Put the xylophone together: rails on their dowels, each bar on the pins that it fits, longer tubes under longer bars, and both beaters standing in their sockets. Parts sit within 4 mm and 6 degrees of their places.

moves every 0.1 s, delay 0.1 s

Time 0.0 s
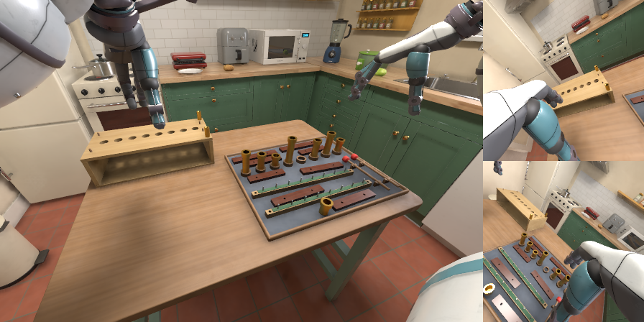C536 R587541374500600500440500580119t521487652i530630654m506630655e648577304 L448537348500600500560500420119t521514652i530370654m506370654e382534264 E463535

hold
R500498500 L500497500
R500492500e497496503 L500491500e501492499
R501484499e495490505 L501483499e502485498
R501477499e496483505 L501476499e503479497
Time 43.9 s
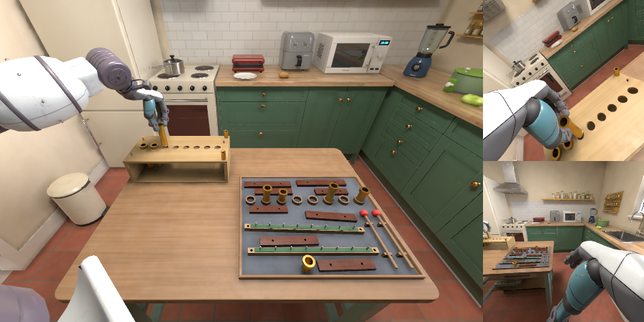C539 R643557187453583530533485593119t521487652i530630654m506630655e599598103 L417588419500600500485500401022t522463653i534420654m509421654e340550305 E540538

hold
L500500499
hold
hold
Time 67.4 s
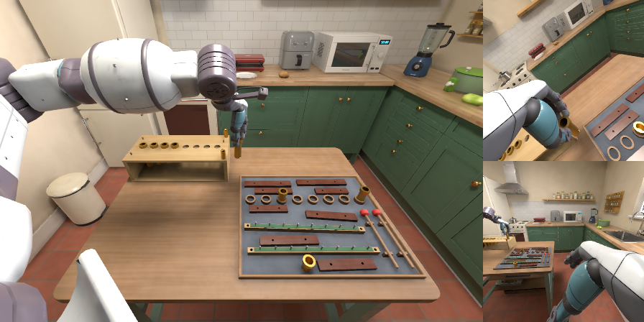C539 R643555187453583530533485593119t521487652i530630654m506630655e599598103 L491582387500600500485500401022t521464653i534421654m509421654e374534345 E540538

L454499527
L453498528
L453498528
L453499528
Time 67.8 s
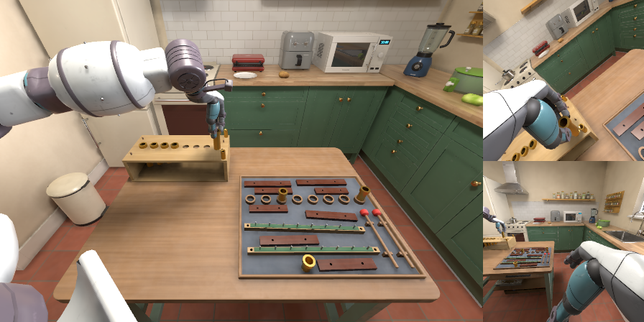C539 R643556187453583530533485593119t521487652i530630654m506630655e599598103 L470581400500600500485500401022t521464653i534421654m509421654e358541331 E540538

L453502529e479513475
L453503529e482514477
L454506528e484512480
L456510527e486510481
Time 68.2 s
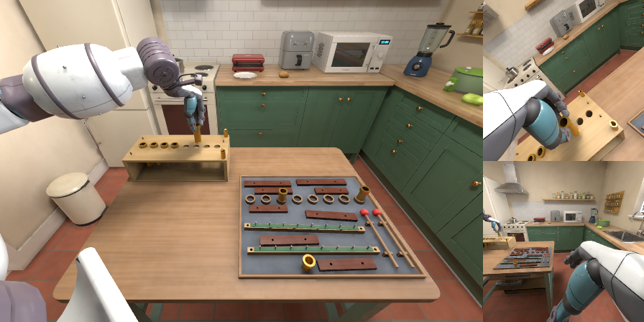C539 R643555187453583530533485593119t521487652i530630654m506630655e599597103 L451582411500600500485500401022t521464653i534421654m509421654e351546322 E540538

L462518522
L472520517
L485519509
L494513504
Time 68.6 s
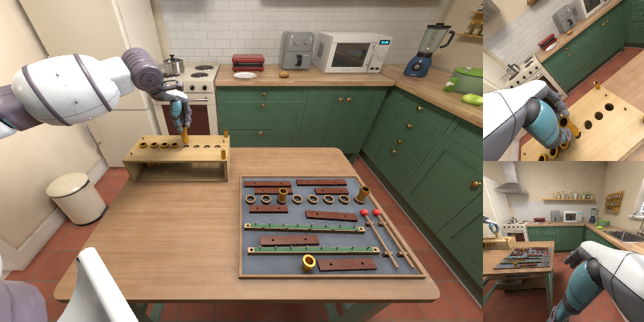C539 R643556187453583530533485593119t521487652i530630654m506630655e599598103 L439589418500600499485499401022t521464653i534421654m509421654e348549318 E540538

L500508500
R500500500
L501501500
hold
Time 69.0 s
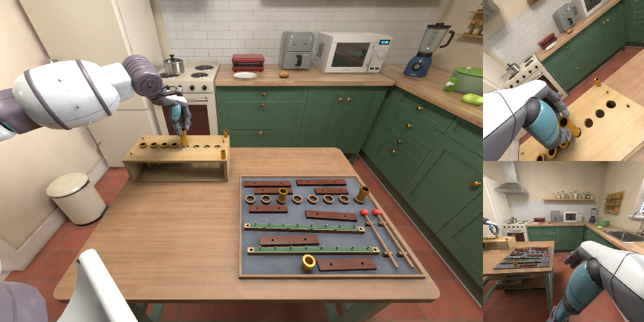C539 R643556187453583530533485593119t521487652i530630654m506630655e599598103 L438592419500600500485500401022t521464653i534421654m509421654e347549317 E540538

hold
hold
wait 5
L499503500500500499500
L499507500500500498500
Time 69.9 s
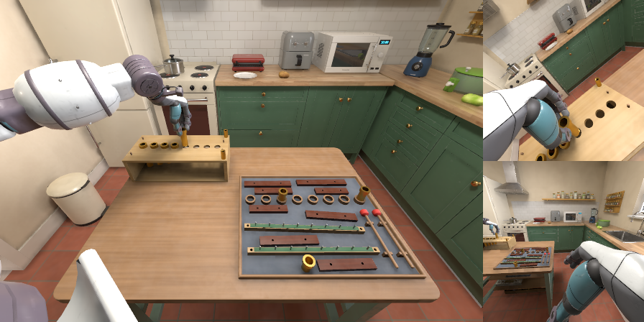C539 R643556187453583530533485593119t521487652i530630654m506630655e599598103 L438593419500600500485500401022t521464653i534421654m509421654e347549317 E540538

L499512500
L500516500
L500524500
L500531500e499504498
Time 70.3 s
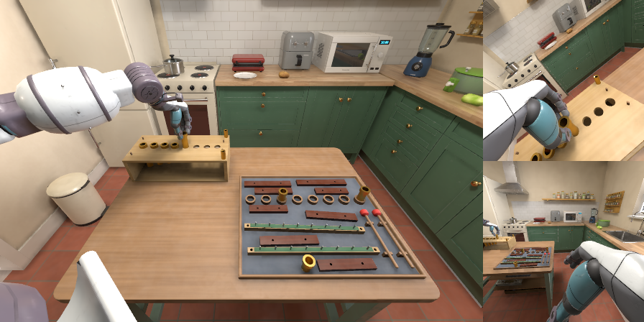C539 R643556187453583530533485593119t521487652i530630654m506630655e599598103 L438600419502600500485500401022t521464653i534421654m509421654e346549316 E540538

L500529500
L501520500501500499500
L501510500
L500503500
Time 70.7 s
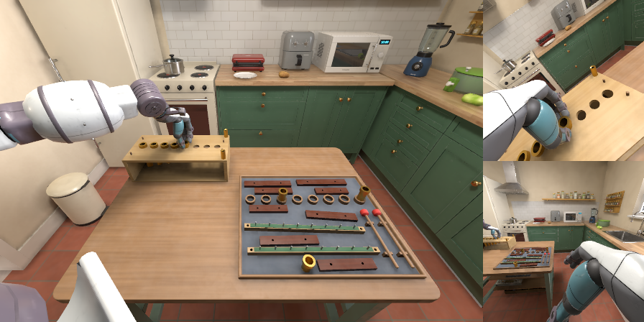C539 R643555187453583530533485593119t521487652i530630654m506630655e599597103 L438608419502600500485501401022t521464653i534421654m509421654e346550316 E540538

hold
hold
Lt501490498i499506499m500503499
Lt500497500i500502500m500501500
